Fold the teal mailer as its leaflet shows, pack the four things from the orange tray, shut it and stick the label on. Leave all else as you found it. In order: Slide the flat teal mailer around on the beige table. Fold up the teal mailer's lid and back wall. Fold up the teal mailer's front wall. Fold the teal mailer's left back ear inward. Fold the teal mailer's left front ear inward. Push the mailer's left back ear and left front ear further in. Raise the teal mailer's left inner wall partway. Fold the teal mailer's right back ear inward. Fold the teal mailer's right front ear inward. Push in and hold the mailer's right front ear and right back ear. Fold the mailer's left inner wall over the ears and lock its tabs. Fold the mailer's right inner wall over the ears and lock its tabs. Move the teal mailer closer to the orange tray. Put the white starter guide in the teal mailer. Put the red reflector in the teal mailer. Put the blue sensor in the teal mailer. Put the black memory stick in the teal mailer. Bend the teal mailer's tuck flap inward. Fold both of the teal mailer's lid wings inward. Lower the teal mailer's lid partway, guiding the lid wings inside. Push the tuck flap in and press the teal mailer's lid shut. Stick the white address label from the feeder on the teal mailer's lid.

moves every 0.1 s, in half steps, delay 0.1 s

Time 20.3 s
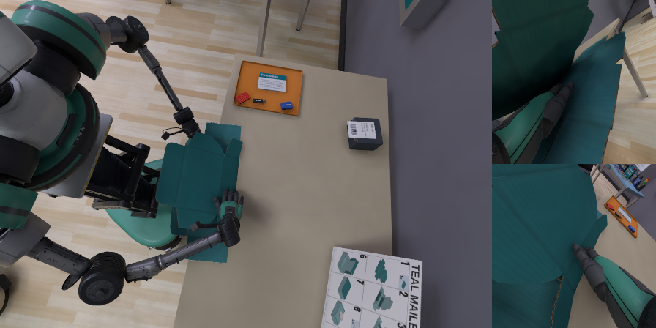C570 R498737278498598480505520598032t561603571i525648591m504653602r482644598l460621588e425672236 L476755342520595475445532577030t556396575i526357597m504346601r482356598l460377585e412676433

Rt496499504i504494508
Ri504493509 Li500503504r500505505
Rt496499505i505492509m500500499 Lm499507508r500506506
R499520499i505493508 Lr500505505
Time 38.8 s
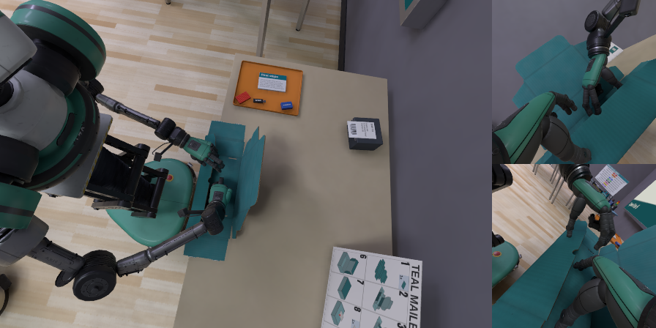C570 R489741300502600504511496599096t515485621i524604625m507608625r490540566l479539560e416681237 L484729329547585476424552538072t516503624i523415625m506415625r490460566l479461560e370696389

Rm504492502 Lt497492500
Rm504491502 Lt497491500
Lt497490500
Lt497489500
Rm503491502 Lt497488500
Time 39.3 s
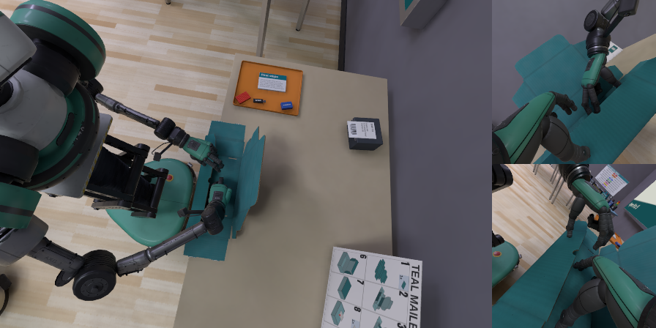C570 R489741300502600504511496599096t515484620i524604625m507608625r490540566l479539560e416681237 L484730329546586476424552539069t516499624i523415625m506415625r490460566l479461560e369696389

Lt497487500
Rm503490502 Lt497486500
Lt497485500
Lt497484500
Rm503490503 Lt497483500
Lt497482500
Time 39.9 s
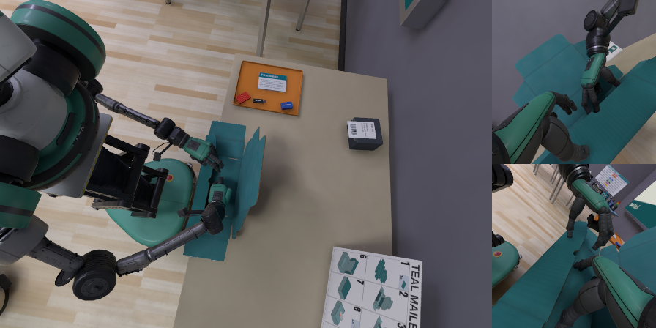C570 R489741300502600504511496599096t515484620i524604625m507607625r490540566l479539560e416681237 L484730329546586476424552539068t515498624i523415625m506415625r490460566l479461560e369696389

Lt498481500
Lt498480500
hold
Rm503490503 Lt499480499
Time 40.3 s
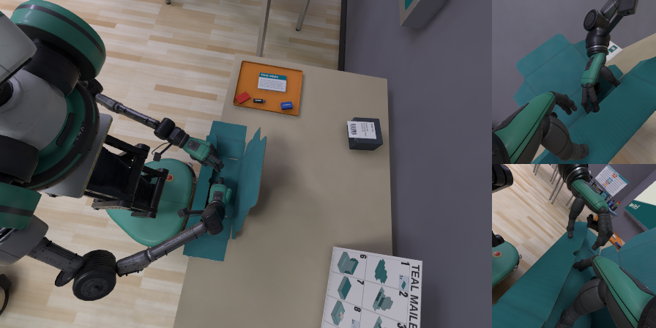C570 R489741300502600504511496599096t515484620i524604625m506607625r490540566l479539560e416681237 L484730329546586476424552539064t514495624i523415625m506415625r490460566l479461560e369696389

Lt499481499
Rt499500500 Lt499480499
hold
Lt500480499
hold
Rm505491502
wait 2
Lt501481498
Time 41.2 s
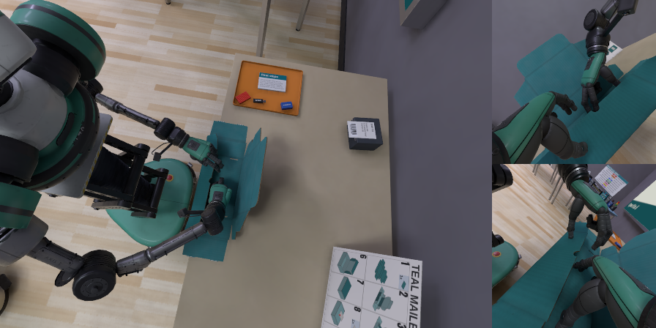C570 R489741300502600504511496599096t515484620i524604625m506606625r490540566l479539560e416681237 L483730329546586476424552539062t514492625i523415625m506415625r490460566l479461560e369696389

hold
hold
hold
Lt501484499
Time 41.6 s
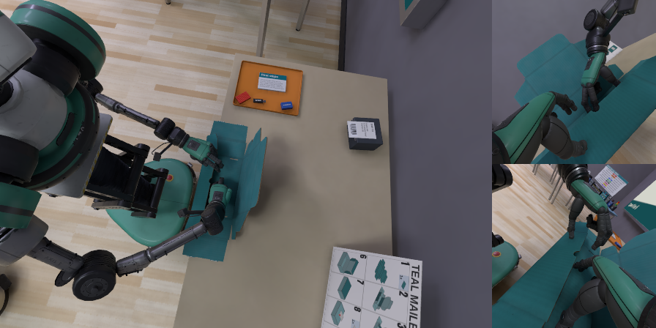C570 R489741300502600504511496599096t515483620i524604625m506606625r490540566l479539560e416681237 L484730329546585476424552539059t515489624i523415625m506415625r490460566l479461560e369696389

Rm506491502 Lt500485499
Lt500486499
Lt500487499
hold
Lt501488499
Lt501488500
Lt501489500
L508508494
L504488496499502496500t500490500
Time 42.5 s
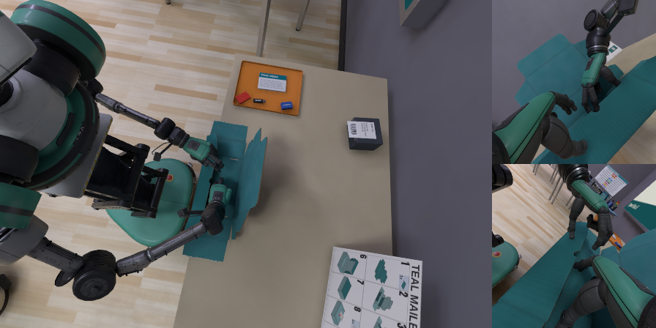C570 R489741300502600504511496599096t514483620i524604625m507606625r490540566l479539560e416681237 L484730329546585476424552539059t515490625i523415625m506415625r490460566l479461560e369696389

L496462496497502494500
Rm503492502 L463452495494506489500
Rm502492503 L428454494491510486500t500498499
L412448493490518485500t500502500
